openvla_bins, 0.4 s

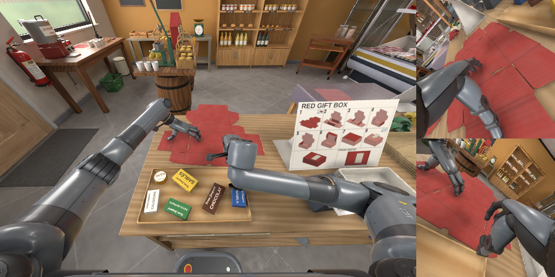R 81 61 594, 1 56 83, 4 -83 56, 24, tips 17 18 107, 26 73 109, 6 44 75, -13 40 67. L -132 10 769, 1 69 72, -100 1 0, 96, tips 17 37 106, 32 -129 106, 6 -131 107, -20 -130 104. Base. Head 0 46. Camera 1378, 0 -70 -72

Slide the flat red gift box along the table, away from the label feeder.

155 135 134 125 112 112 63 128 128 128 128 128 128 128 128 128 128 128 128 128 128 128 128 128 128 255 128 128 128 128 128 128 128 128 128 128 128 128 128 128 128 128 128
